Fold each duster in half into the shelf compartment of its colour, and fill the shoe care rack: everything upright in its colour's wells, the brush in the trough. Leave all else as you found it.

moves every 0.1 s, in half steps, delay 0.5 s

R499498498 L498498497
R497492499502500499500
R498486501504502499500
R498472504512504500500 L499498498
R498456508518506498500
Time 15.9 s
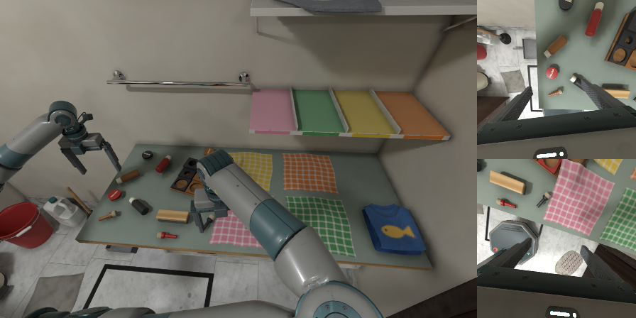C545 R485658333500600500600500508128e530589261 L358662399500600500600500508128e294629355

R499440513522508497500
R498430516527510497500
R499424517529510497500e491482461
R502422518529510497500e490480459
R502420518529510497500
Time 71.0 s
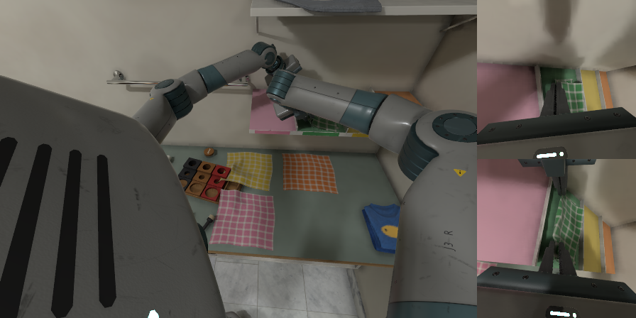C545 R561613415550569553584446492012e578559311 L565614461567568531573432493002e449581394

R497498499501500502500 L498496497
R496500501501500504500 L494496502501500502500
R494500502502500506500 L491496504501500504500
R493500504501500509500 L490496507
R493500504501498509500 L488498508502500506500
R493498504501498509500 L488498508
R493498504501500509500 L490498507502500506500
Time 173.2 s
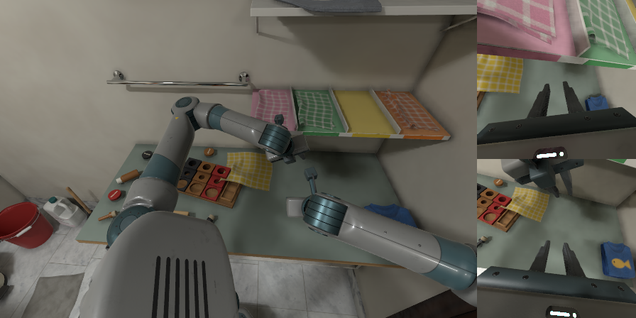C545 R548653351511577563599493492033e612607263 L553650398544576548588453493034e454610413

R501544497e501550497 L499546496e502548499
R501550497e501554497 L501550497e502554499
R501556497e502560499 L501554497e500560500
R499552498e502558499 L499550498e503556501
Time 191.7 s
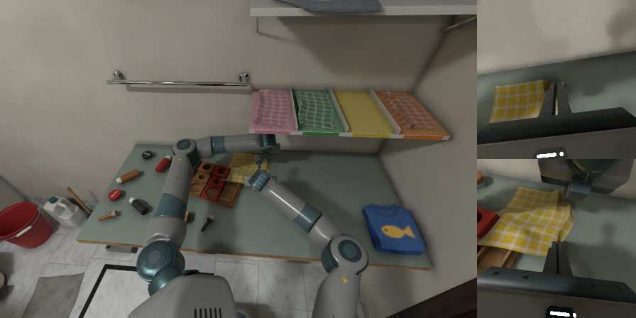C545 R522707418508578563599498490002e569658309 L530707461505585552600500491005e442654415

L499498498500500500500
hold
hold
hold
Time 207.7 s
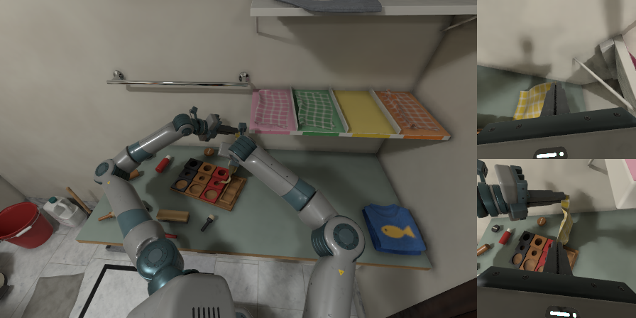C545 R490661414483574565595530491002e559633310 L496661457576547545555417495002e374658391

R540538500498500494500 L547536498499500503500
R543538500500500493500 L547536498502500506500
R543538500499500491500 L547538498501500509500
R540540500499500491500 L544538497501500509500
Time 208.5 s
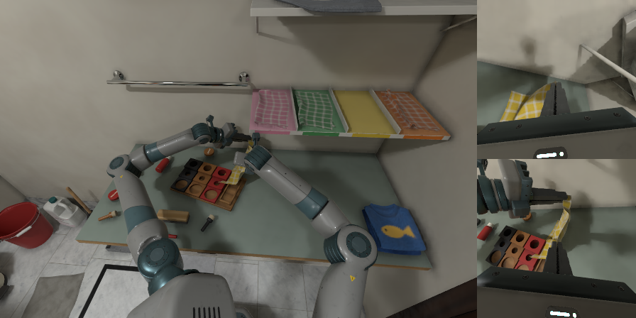C545 R505674415487575564597524491002e568641307 L512674457575550545558418494002e384659398

R518534495500500493500e506510498 L521534496503500519500
R517532496500500493500e504514499 L519534497502498521500
R517530496499500491500 L519534497503500522500
R517530496499500491500 L519534497503500522500
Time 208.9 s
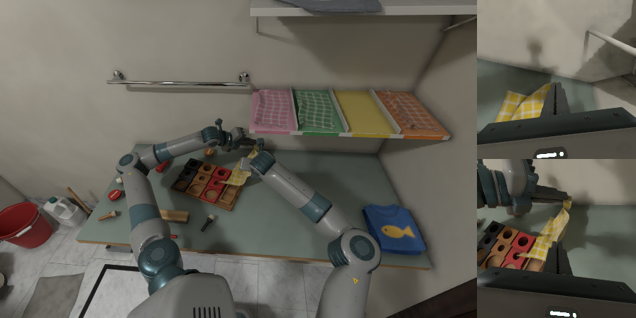C545 R511681415491577564598519491002e570644306 L518681458571555545564423494002e391660402

R514530496499500491500 L517534496503500522500
R514530496500500493500 L517532496503500522500
R512528497500500493500 L515528497503500522500
R511524498500500493500 L514524496502500521500
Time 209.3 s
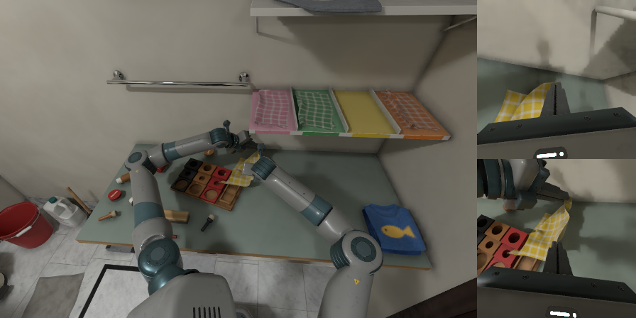C545 R514687415494577564599514491002e572646306 L522687457563562546572431493002e398661406

R509520499 L511520495502498521500
R506516498499500496500 L508516497503498522500e543492515
R505514497499500496500 L507514496503500522500
R505512497 L505514497503500522500
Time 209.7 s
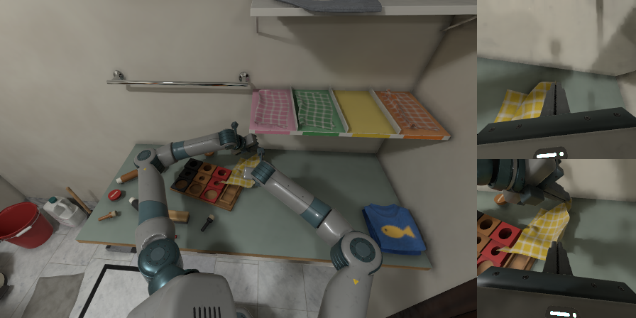C545 R517693414498577563599510491002e572648306 L525693457555570546581442492002e406661409

R503512498499500496500 L507514496503500522500
R503510498 L508512497503500522500
R505510497499500496500 L509510496503500522500
R504512495 L507510496503500522500
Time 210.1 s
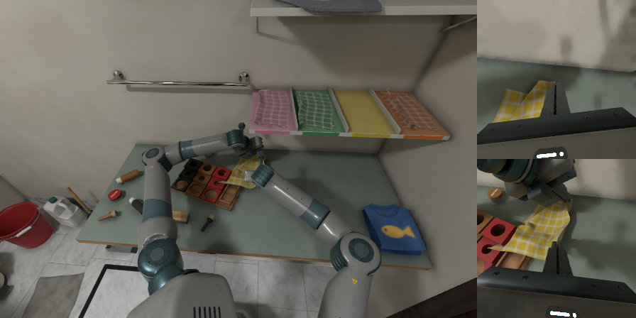C545 R518696414500578563599507491002e572649306 L527697457546575547587452492002e413660411

R504514495501500497500 L505510497503500522500
R502514496501500497500 L505510497504500521500
R503512498501500494500 L506510498504498521500
R503510498 L508510497503498519500
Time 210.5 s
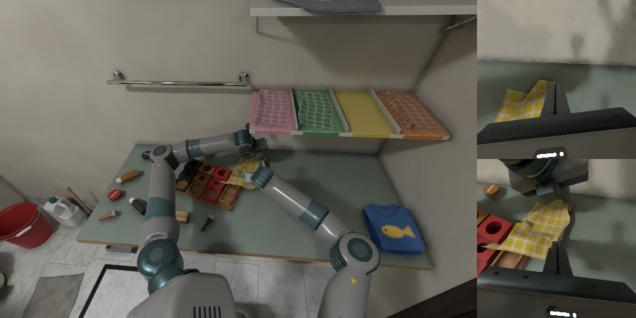C545 R519699414502578563600505491002e572650306 L528700457536580548593464491002e421659413

R504510495499500496500 L507510496502500521500
R504510495 L505510497502500521500
R503508498501500497500 L504508495502500518500
R502506499501500497500 L505504497502500513500
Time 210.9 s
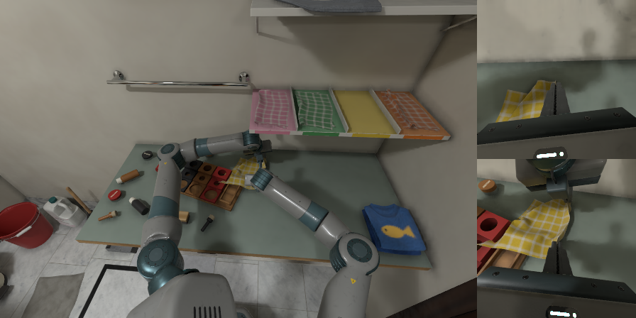C545 R520702414503578563600503491002e572651307 L529702457525583549597476491002e429658414

R501504497 L502502496502500511500
hold
hold
hold
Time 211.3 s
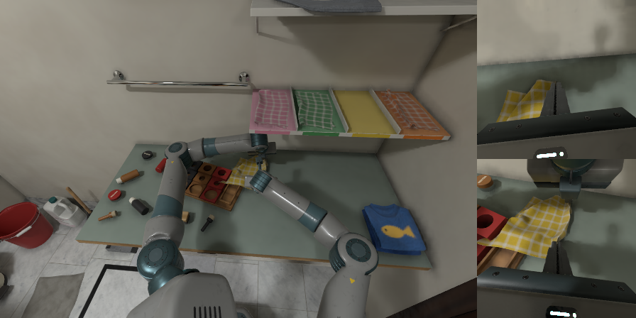C545 R520704414505578563600501491002e572652307 L530704457515585550599488491002e436658415

hold
hold
hold
hold
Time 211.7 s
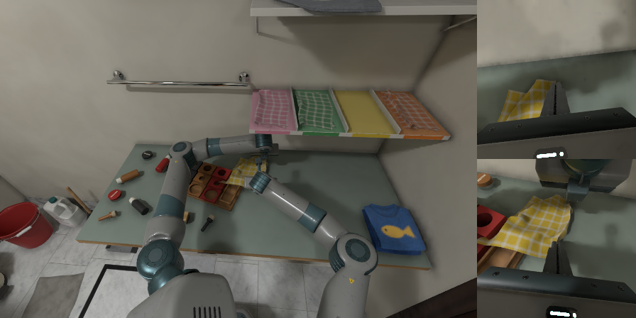C545 R520704414505577563600500492002e572652307 L530705456512585551599492491002e439657415

L500496500
hold
hold
hold
L501494497500500500528
L501492497
L501492497498500501500
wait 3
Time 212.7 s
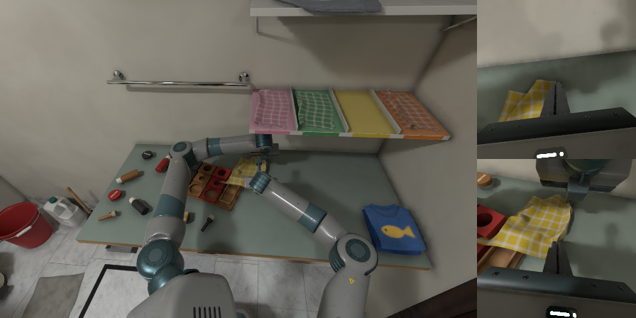C545 R520704414505577563600500492002e572652307 L530705457512585551599492491002e439657415

hold
L498496497501500497500
L498494494501500494500
L496490493501500490500
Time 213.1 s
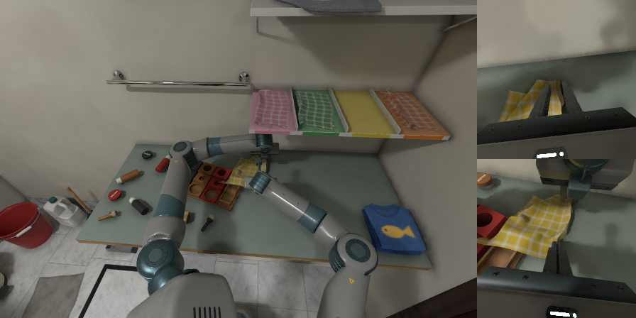C545 R520704414505577563600500492002e572652307 L530704457511586550599493491030e439657415

L495484492500500486500
L493480490500500481500
L492478488497500478500
L492478488496500476500
L493478490496500476500
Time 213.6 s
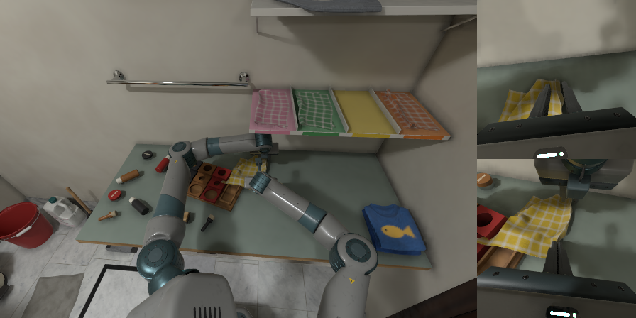C545 R520704414505577563600500492002e572652307 L530703456514585550599490491030e438657415

L493476490498500475500
L491476489499500477503
L482476488499500477500
L474476486499500477492
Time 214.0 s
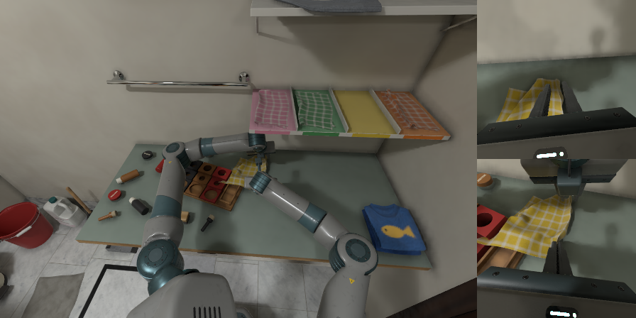C545 R520704414505577563600500492002e572652307 L529700455524584550597478491030e430658414

L463476484498500479500
L455476479498502482492
L449478481499502484500
L443478482497500485496
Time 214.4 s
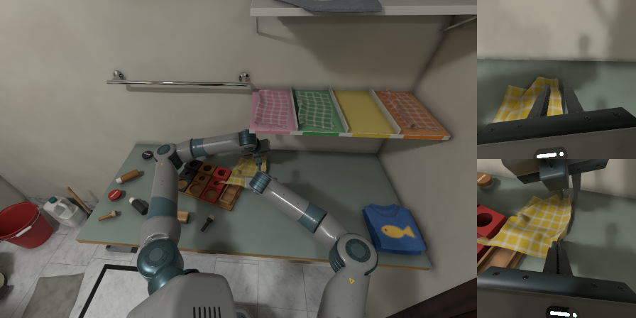C545 R520704414505577563600500492002e572652307 L527697453535580549593464491033e421659413

L440476482497500485500
L439474480497500485496
L441476479499500484500
L441476479499500484497
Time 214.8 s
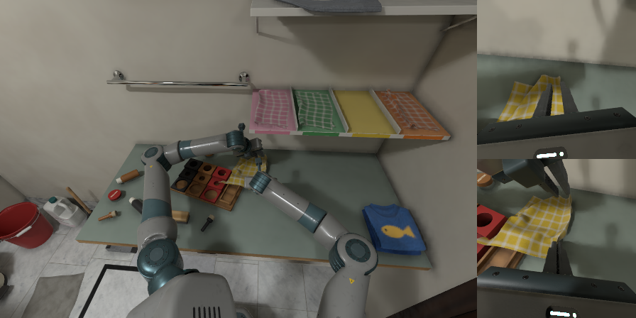C545 R520704414505577563600500492002e572652307 L520693450544576548588454491021e408659409

L440480477498500487500
L440484477498502489500
L440488477500502500500
L439492476500500512500
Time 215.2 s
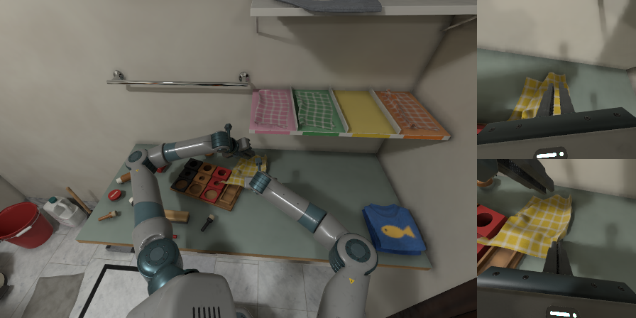C545 R520704414505577563600500492002e572652307 L510689448551572548584446492013e394659404

L439494473502500521500
L441496472501500523497
L441494472502500525504
L439494473502500525490e489502495
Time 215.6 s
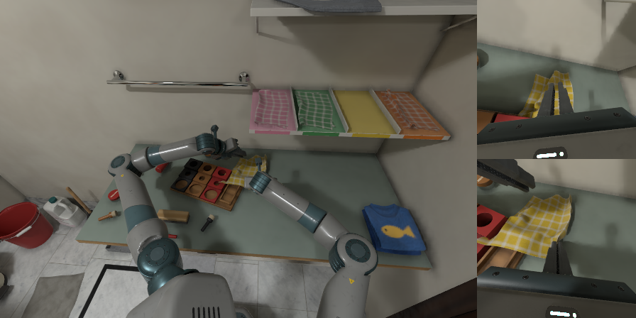C545 R520704414505577563600500492002e572652307 L499687444556568547580440492010e381658396

L441494472502500525500e491504497
L442496474502500525500e494504494
L445496474502500525500
L447498477502500525500
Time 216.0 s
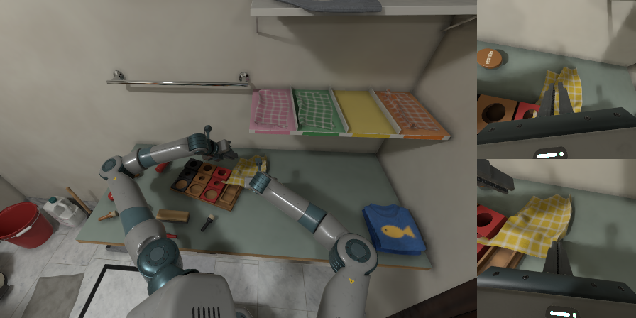C545 R520704414505577563600500492002e572652307 L489686440547574548587451491004e377657393

L452500479502498525500
L457504483502498525500
L467508483502500525500
L474512486502500525500
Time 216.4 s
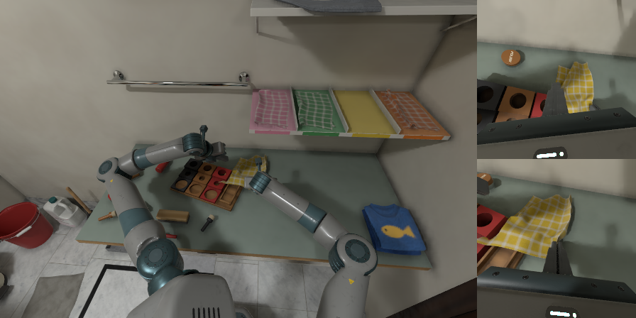C545 R520704414505577563600500492002e572652307 L479686435536580549593464491000e375658392

L480516487502500525500
L483516489502500525500
L486516490503500522500
L486514490502500521500
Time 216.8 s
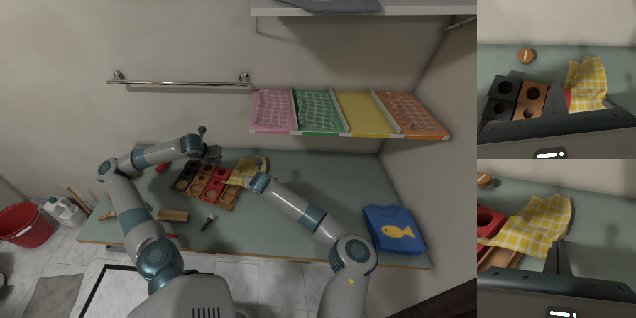C545 R520704414505577563600500492002e572652307 L471686432524583550597478491000e376657392

L490510492501500516500
L492506496500498512500
hold
hold
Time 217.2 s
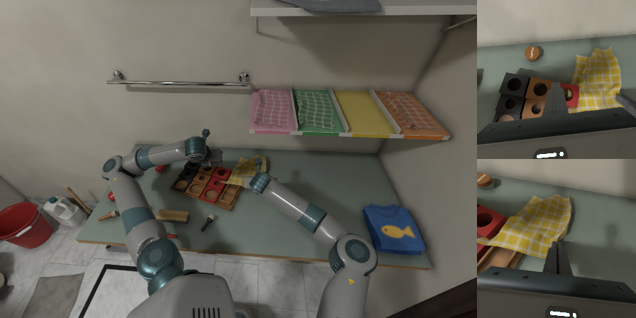C545 R520704414505577563600500492002e572652307 L468689431512585551599492490000e380657395

hold
L501502497
L502508496
L502512496
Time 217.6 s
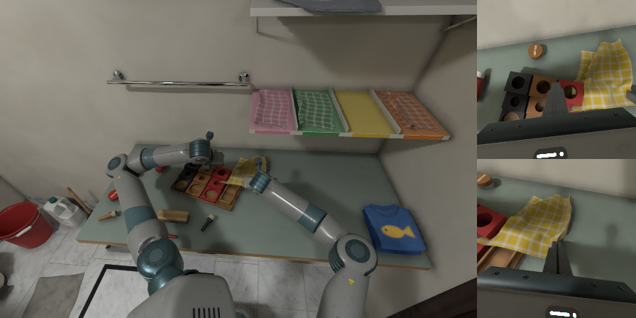C545 R520704414505577563600500492002e572652307 L467691430505586551600500491000e383658397

L502512496
L502512496
L502510496
L501506497
L501502497
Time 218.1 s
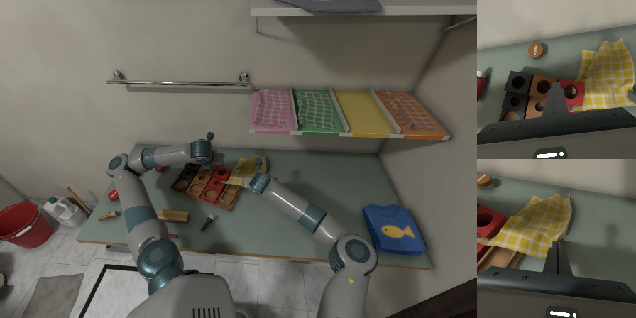C545 R520704414505577563600500492002e572652307 L467692430505586551600500491000e383658397

hold
hold
hold
L501502497
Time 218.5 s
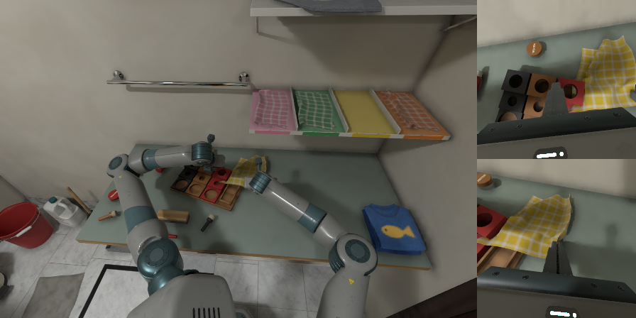C545 R520704414505577563600500492002e572652307 L467695430505586551600500491000e383658397

L501506497
L499512498
L499514498
L499518498500502500500
hold
